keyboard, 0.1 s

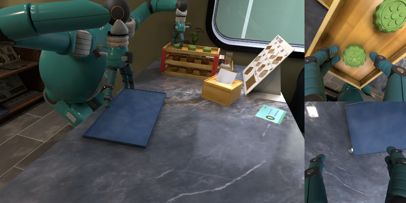R -91 285 606, 0 100 0, 31 0 95, 126, tips 0 -75 146, 12 74 147, -12 74 147. L 175 302 1365, 0 100 0, 29 0 -96, 64, tips 0 40 145, 12 -42 146, -12 -40 146. Base. Camera 472, 2 46 89, 100 -4 0

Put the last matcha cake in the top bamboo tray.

L> r4 x2 index 0 1 0
